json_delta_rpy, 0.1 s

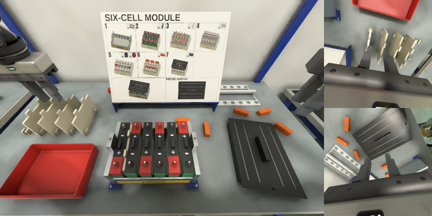R 320 -320 217, 0 0 -100, -90 44 0, 36. L 383 319 175, 0 0 -100, -1 100 0, 28. Base. Head 0 49. Camera 118 0 432, 66 0 -75, 0 -100 0

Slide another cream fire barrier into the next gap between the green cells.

{"left": {"position": {"x": 2.2, "y": 6.9, "z": -7.7}}}
